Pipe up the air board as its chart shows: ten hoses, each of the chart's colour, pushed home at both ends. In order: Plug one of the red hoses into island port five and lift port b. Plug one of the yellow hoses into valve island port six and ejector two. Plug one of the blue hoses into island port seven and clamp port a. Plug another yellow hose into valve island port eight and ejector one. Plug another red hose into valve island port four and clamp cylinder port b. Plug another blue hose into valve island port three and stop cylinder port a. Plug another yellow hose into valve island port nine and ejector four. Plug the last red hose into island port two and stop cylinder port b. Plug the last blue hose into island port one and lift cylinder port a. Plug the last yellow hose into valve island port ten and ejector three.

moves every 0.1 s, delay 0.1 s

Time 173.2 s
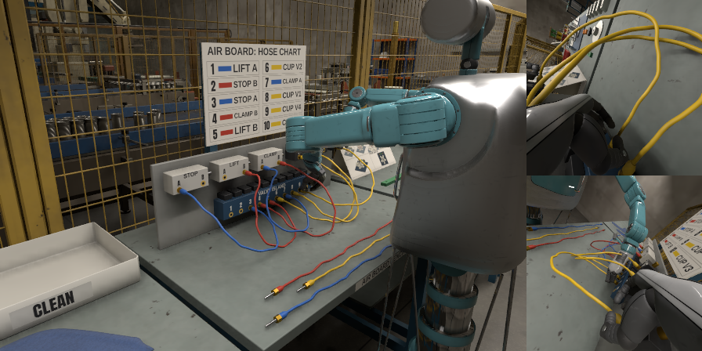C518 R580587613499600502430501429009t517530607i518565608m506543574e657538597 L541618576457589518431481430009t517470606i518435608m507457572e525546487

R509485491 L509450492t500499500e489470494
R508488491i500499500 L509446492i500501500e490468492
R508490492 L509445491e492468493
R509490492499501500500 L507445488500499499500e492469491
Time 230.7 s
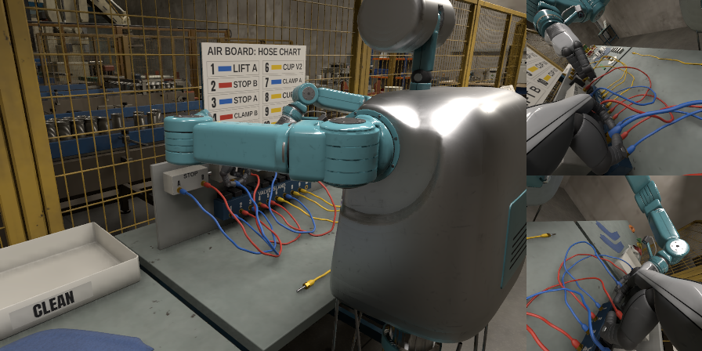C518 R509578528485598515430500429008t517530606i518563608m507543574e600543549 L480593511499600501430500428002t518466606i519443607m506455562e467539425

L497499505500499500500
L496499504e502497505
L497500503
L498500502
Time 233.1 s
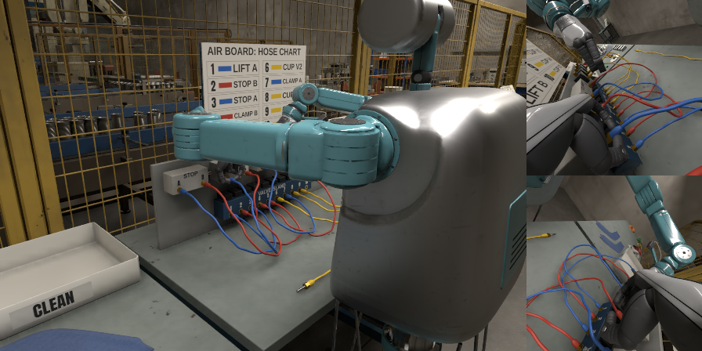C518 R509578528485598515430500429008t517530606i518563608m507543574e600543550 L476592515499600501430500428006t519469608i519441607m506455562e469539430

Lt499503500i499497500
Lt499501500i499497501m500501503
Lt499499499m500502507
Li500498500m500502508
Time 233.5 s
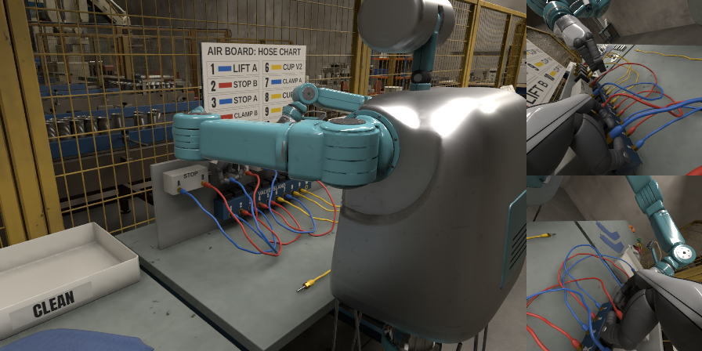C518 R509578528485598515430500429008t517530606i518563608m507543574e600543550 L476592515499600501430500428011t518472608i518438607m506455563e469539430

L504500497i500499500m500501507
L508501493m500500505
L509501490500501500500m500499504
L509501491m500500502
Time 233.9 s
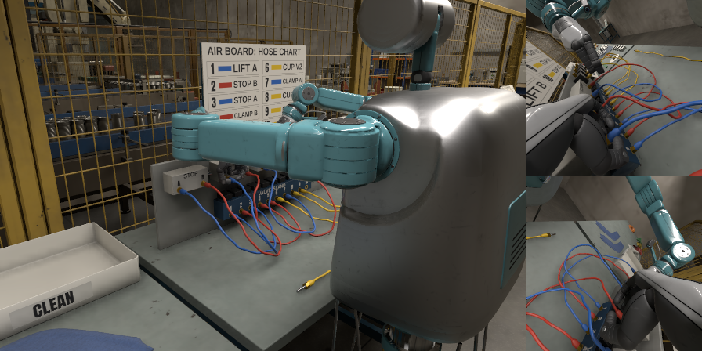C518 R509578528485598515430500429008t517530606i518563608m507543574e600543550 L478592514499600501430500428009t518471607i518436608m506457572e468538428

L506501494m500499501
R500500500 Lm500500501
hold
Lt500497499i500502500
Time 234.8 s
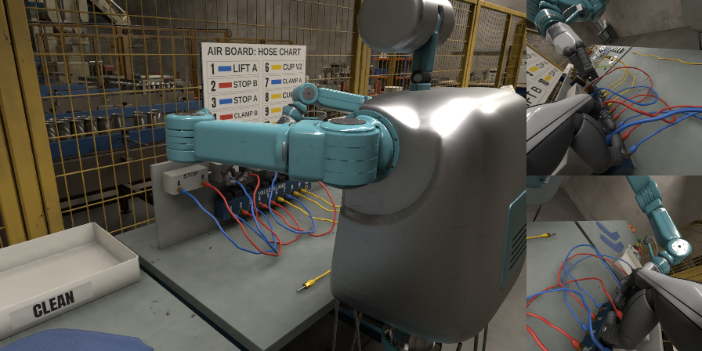C518 R509578528485598515430500429008t517530606i518563608m507543574e600543549 L480593511499600501430500429003t518466606i518441608m506457574e467538425

Lt500498500i500505500
Lt500497500i500505500
Lt500497500i500505499
Lt500496500i501505499
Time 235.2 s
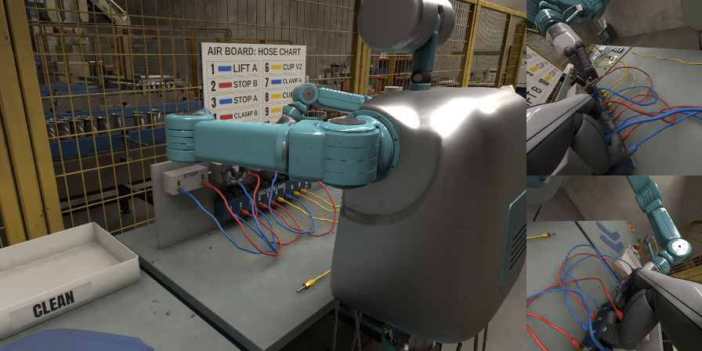C518 R509578528485598515430500429008t517530606i518563608m507543574e600543549 L480592511499600501430500429000t518465607i519446609m506457574e467538425

Li501505498
Lt500497498
L499501501t501489493i502512492m500500497
L497501504t502482488i504518487
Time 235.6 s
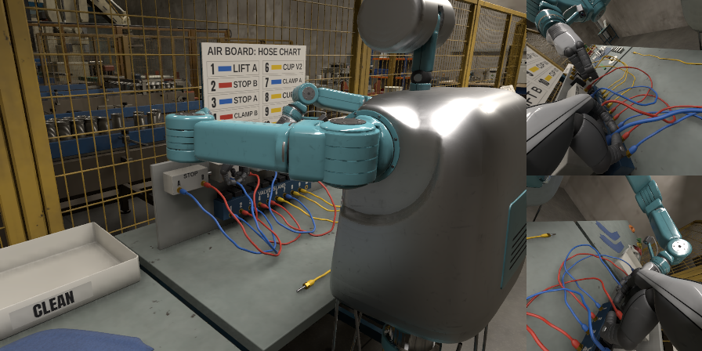C518 R509578528485598515430500429008t517530606i518563608m507543574e600543549 L480592511499600501430500429000t518464607i519447609m506457574e467538425

L494500506t503479487i504519485m500500497
L492499508m500500497
L491500509i504518486m500500497
L490500510m500500497
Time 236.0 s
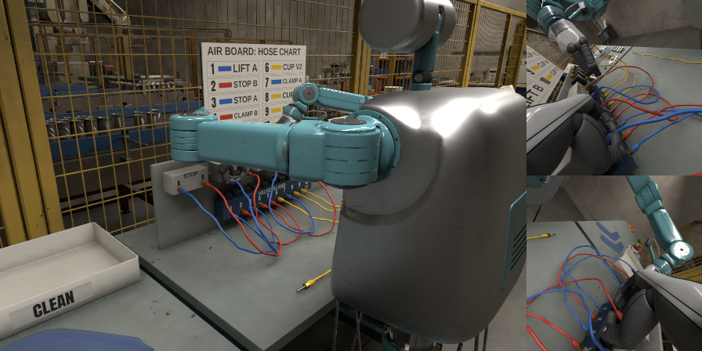C518 R509578527485598515430500429008t517530606i518563608m507543574e600543549 L479592513499600501429500429000t518463606i519448608m506457570e468539427

L489500510m500500497
L492500507m500500497
Lm500500497
Lm500500497
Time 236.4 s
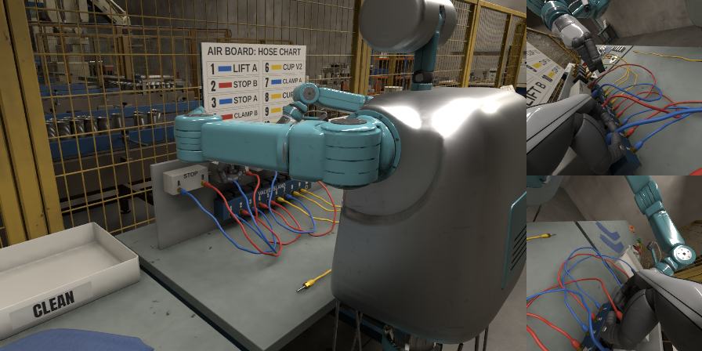C518 R509578527485598515430500429008t517530606i518563608m507543574e600543549 L477592515499600501429500429000t518463606i519448608m506457567e470540430

hold
Lm500499498
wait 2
R498502502 Lm500499499
R497503503
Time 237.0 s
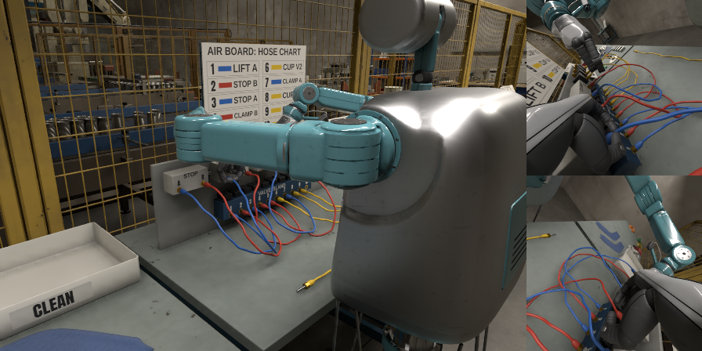C518 R509578527485598515430500429008t517530606i518563608m507543574e600543549 L477592515499600501429500429000t518463606i519448608m506456563e470540430

hold
hold
hold
L498500502t502481488i504517487
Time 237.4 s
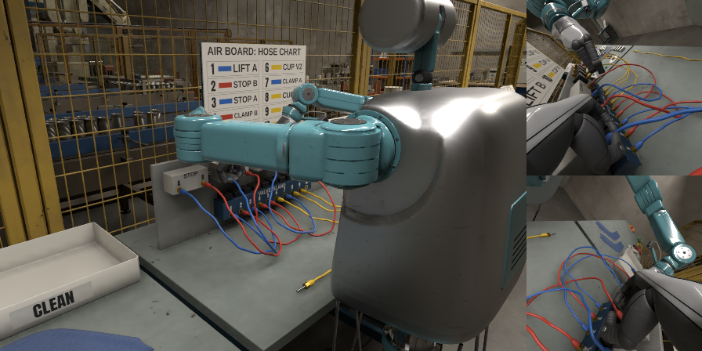C518 R509578528485598515430500429008t517530606i518563608m507543574e600543549 L477592515499600501429500429000t518463606i519448608m506455563e470540430

R499501501 L501500499t501488493i502509493m500501503
Lt500499498i500497498m500501504e499495498
L500499500t500506501i499489500m500501510
L504490497t499507501i498489500
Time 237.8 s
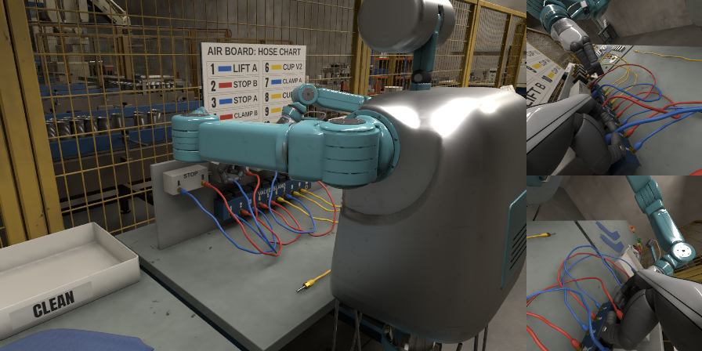C518 R509578528485598515430500429008t517530606i518563608m507543574e600543549 L478592514499600501430500429000t518463606i519447607m506456565e469539429

L508480492t499507501i498490501
R501500500 L514472484t499503500i499496500
R504499501499502500500 L517469476500498500500t500499500i500501500m500500502
R517499504499508500500t500502500i500497499m500500499 L511475465500493500500t501496499i501505499m500500501
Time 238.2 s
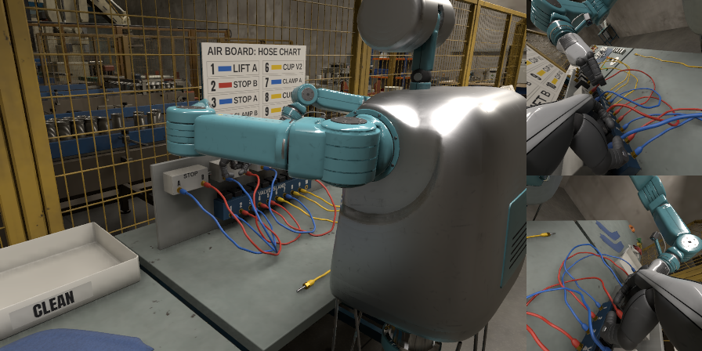C518 R509579528485598515430500429008t517530606i518563608m507543574e601543550 L482583510498600501430500429010t517470606i518435608m506456573e465532421

R531500508498514500500i500498500m499500500 L502485456499487499500t500498500i500502500m500500501e484481449
R539501510497517500500i500497499 L495493452499483499500t500497499i500502499
R541501510497518500500t501505498i501495498m500500497 L491498453500481499500t500494498i501505498m500500497
R542500511497519500500t500499500i500499500m500500501 L488501455500481499500t500501500i500500501m500500501
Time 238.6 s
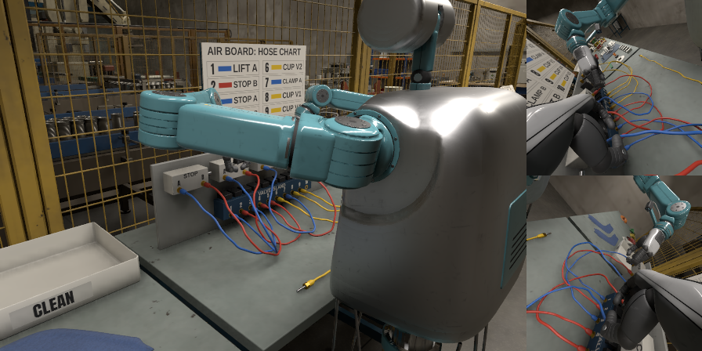C518 R520579531488598515418498442005t518532606i518561608m506543574e613543552 L483578494498600501443500418005t518468606i518439607m507456574e460526404

R542501511497519500500t500503499i500496499m500500499 L487502455499482499500t500498499i500504499m500500499
R542501511497519500500t500499501i500501501m500500502e549493493 L488501455499482499500t500502502i500499502m500500502
R542501511497518500500t500501500i500498500 L488501456499481500500t500499500i500502500m499500500e506501448
R542500511497518499500t501505498i501495498m500500498 L488501456499481500500t501494498i501506498m500500498e510502449
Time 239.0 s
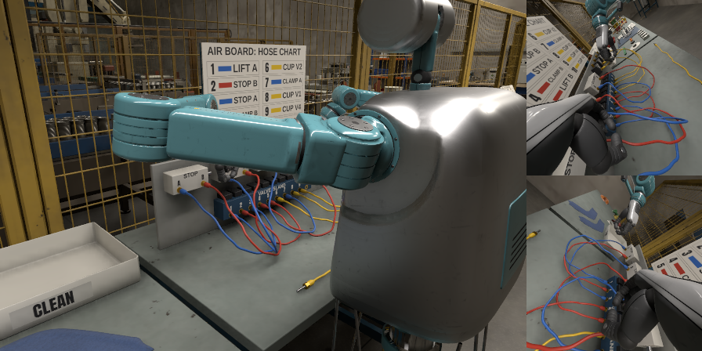C518 R540579536491599513405496471002t518534606i518559607m506543573e640540549 L478578472499600501471500404002t518465606i518441607m507456573e461526375

R542501511497519499500t500501500i500500501m500501501 L488501455500482499500t499500500i500501500m500500501e514506450
R542502511497519499500t500503499i500498499m500501500 L488502455500482499500t500497499i500502499m500500499
R541500511497519500500t499499502i499501502m500500502 L487501456499481500500t499501502i499498502m500500502
R541500511497519500500t500500501i500499500 L488501456499481500500t500500501i500501500
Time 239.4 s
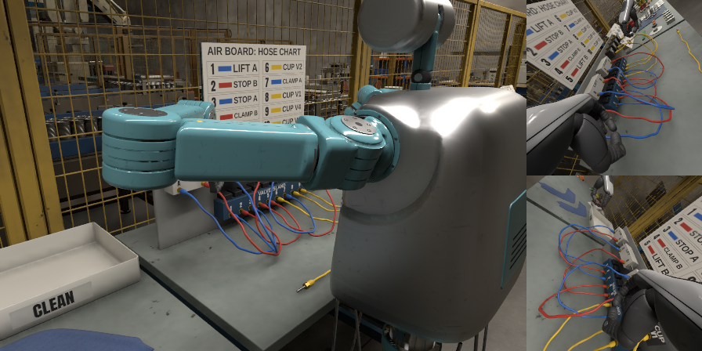C518 R556579540495599511400495495000t518536605i519557607m506544573e654539543 L473579455499600501494501400000t518463605i519444607m506457573e466529359

R542501511497518499500t500503499i501495498m500500498 L488501455499482500500t501497499i501504499m500500499
R541501511497518499500t500499500i500499500m500501500 L488501456499482500500t500499500i500501500m500500501
R539501510497517499500t500504498i500496498m500500499 L489501459499483500500t501496498i501504498m500500499
R532500508498514500500t500500501i500500501m500500502 L491501466499486500500t500500501i500500501m500500501
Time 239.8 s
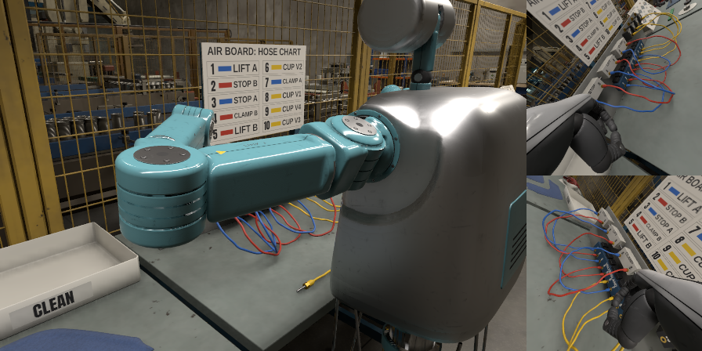C518 R576579546498600507403496525000t518537605i519554607m506544573e674535528 L468579434499600501525501403000t518461605i519445607m506457573e481539337

R523500506499510500500t500503501i501496501 L493501475499489500500t499497501i500503501
R512501504499506499500t500502502 L496500487i500503501
Rt500503501i500497501 L498500496t500496501
R500500501t500502500i500499500 Lt501495497i501505497
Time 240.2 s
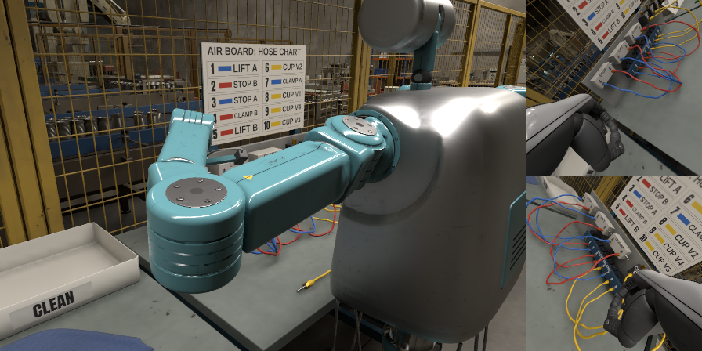C518 R584580548499600506407497538000t518539607i520552608m506543574e678533523 L466579425499600500537500407000t517460607i519447608m506457574e487542332

Rt501508495i501492495m500500498 Lt502488492i502512492m500500497
Rt502515490i503485489m500500497 Lt503481487i504518487
Rt503519487i504482486m500500497 Lt503482487m500500497
Rt503519487i504482486m500500497 Lt503482487m500500497
